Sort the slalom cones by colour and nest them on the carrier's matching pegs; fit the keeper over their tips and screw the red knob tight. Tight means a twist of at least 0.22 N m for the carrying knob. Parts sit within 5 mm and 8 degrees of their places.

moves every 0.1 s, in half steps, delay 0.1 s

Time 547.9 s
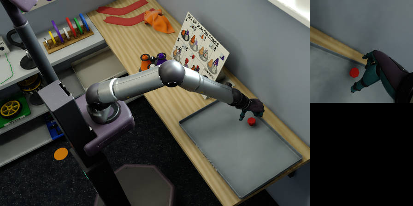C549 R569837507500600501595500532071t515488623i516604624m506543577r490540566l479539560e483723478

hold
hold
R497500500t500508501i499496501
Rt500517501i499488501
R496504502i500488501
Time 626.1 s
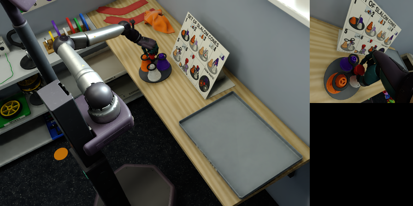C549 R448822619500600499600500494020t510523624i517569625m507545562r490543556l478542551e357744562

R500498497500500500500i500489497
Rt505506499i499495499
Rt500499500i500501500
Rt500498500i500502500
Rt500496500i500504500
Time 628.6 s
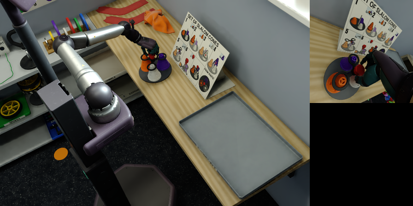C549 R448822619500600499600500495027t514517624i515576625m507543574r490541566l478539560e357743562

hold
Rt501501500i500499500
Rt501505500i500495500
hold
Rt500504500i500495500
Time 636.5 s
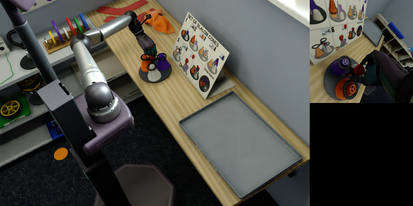C549 R448822619500600499564499423021t514521624i515570625m507544572r490540565l479539558e373752571

Ri504473491m500500497r500500497l501501497
Rt504529491i504473490m500500497r500500497l501501498
R500498497500504500500m500500497r500500497l501501498
R500498497500506500500m500500497r500500497l500500498
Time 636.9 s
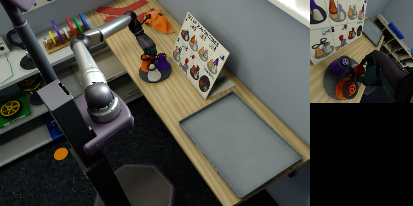C549 R448822619501600499564499423020t514522624i516570625m507544569r490540561l479540555e373752571

R500498497500508500500
Rm500500497r500501497l500500498
R498496496500508500500
Rt506528491m500500497l500501498
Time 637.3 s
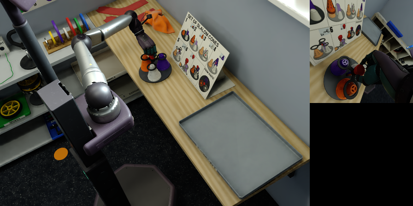C549 R448822619501600499561499421020t513522624i516570625m507544565r490541558l479540552e375752572

R498496496500506500500m500501498r499501498
hold
R500498497502504501500
Rm500500499r500502499l500501500
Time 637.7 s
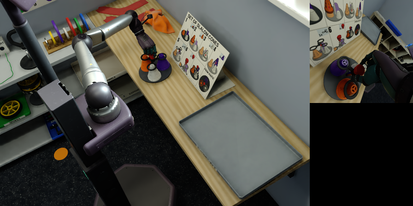C549 R448822619500600499559499420021t513522624i516570625m507545563r490541556l478541551e375752572

R500498497500504500500
R500498497500504500500
Rt508529492i503473491
R498498496500504500500
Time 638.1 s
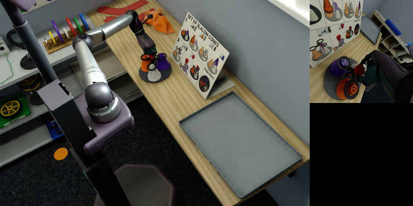C549 R448822619500600499558499419021t513522624i517570625m507545562r490543556l478542551e376752572

hold
R500498497500504500500
R500498497
R500498497500504500500
hold
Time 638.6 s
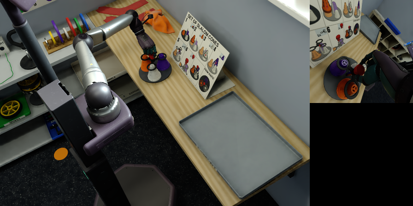C549 R448822619500600499557499418021t513522624i517570625m507545562r490543556l478542551e376752572

R500498497500504500500
Rt509529491
R500498497503504500500
R498498496501504498500
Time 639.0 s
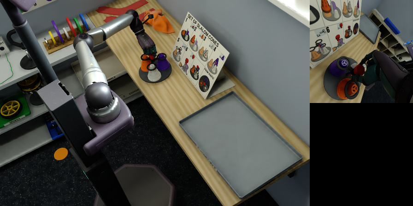C549 R448822619500600499556499417021t513522624i517570625m507545562r490543556l478542551e377752572

R498498496500506500500
hold
R500498497
R500498497500504500500t510529491
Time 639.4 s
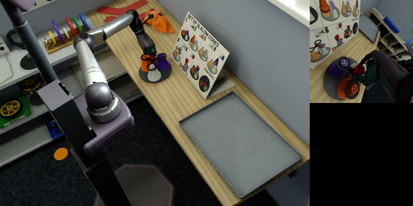C549 R448822619500600499554499416021t513522624i517570625m507545562r490543556l478542551e377753573

hold
R500498497500500500500
hold
hold
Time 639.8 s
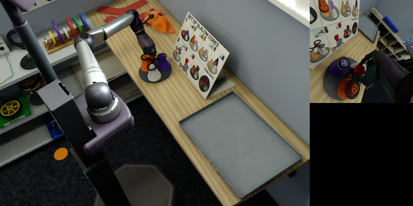C549 R448822619500600499554499416021t514522624i517570625m507545562r490543556l478542551e377753573

Rt511529490
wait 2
R500498497500500500500
R500496497500498500500
R498496496500494500500
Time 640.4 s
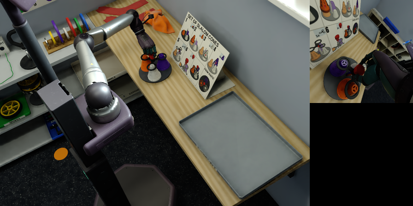C549 R448822619500600498556499417019t519523624i517569625m507545562r490543556l478542551e377753572

R497496497500494500500t505527492
R498496496500492500500
R500498497500500500500
hold
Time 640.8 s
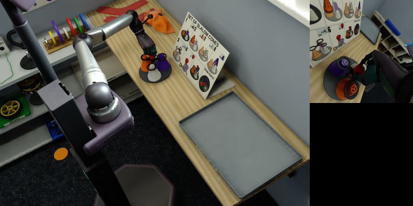C549 R448822619500600498559498419019t521523624i517570625m507545562r490543556l478542551e376752572

Rt502526491
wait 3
R498498496500500500500t501520495i501479494
R498498496503498500500t500507499i500493499
Rt500499500i500501500
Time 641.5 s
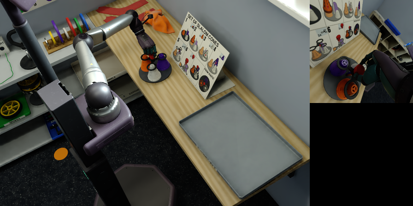C549 R448822619500600498558498419019t520523624i516570626m507545562r490543556l478542551e376752572

Rt501497500i501503500
Rt501496500i501505500
R498498499t498489500i500512500m500499505r500498504l501498502
Rt496491500i499510500m500499506r500499504l501497503
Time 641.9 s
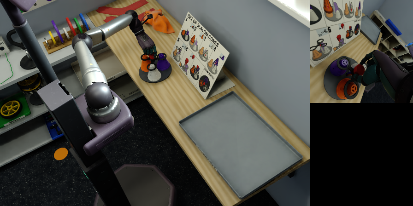C549 R448822619500600499559499419026t520519624i517574626m507545562r490543556l478542551e375752572

Ri498505500m499501507r500498507l500499504
Rt497499500m499500506r500500504l500499503
Rt498500500m500500505r500500504
Rm500499504r500500502l500500502
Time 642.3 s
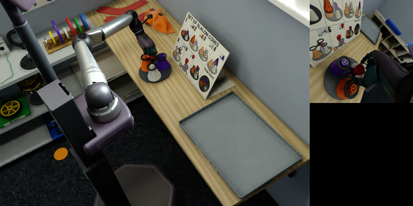C549 R448822619500600499559499419037t516511624i515582626m506544571r490541563l478539555e376752572

Rr500500502
Rr500500502l501500502
Rl501500502
Rr500499501
Rl500500502
Rt500494500i500507499
R500496497t500493500
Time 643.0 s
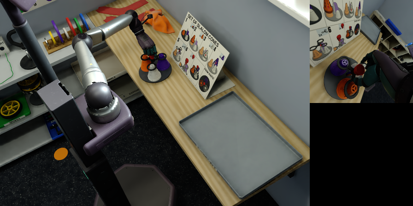C549 R448822619500600499559499419036t515511624i515582626m506544574r490540566l479539559e376752572

R500492497i500506500
R500482497
R501474496
R500466494500498500500
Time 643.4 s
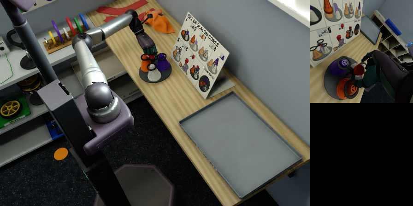C549 R448820619500600499559499419047t515505624i515589626m506544574r490540566l479539560e375751572

R500462494500494500500t500494500i500506500
R498458493500488500500t500490500i500510500
R498456490500482500500
R498458485500474500500t500495500
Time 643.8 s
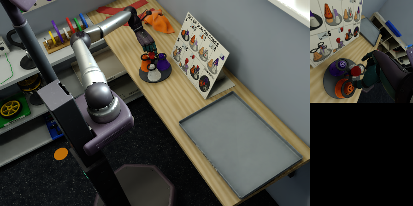C549 R448814618500600499562499422058t515497624i515597626m506544574r490540566l479539560e373746570

R496460480500468500500
R494464479500462500500e449474471
R494466479501458498500e445476468
R494470479501456498500
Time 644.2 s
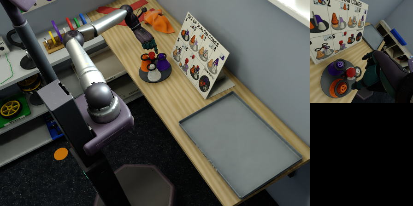C549 R447807616500600499576500436062t515494624i515599626m506544574r490540566l479539560e365741566

R496470478501456498500
R496470478500456500500
R496468478500456500500
R497470479500458500500
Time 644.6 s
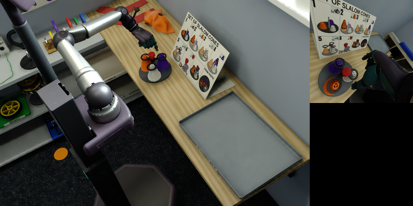C549 R447802613500600500591500458062t515494624i515599626m506544574r490540566l479539560e357734559

R497474482501462498500
R497478482501468498500
R498482485501474498500
R498486487500482500500
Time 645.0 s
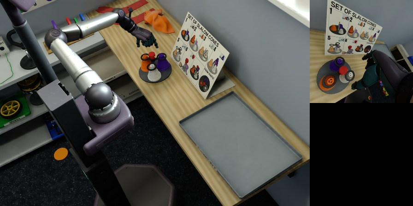C549 R446798610500600500598500479062t515494624i515599626m506544574r490540566l479539560e353727554

R499490492500488500500
hold
hold
hold
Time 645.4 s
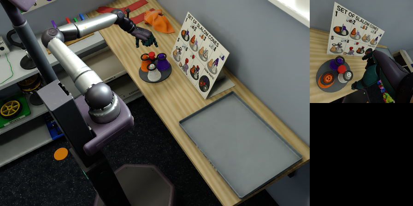C549 R446797609500600500599500486062t515494624i515599626m506544574r490540566l479539560e353724552

hold
hold
hold
hold
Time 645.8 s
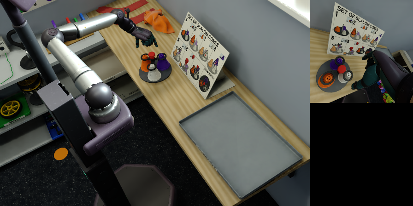C549 R446797609500600500599500486062t515494624i515599626m506544574r490540566l479539560e353725553

hold
hold
hold
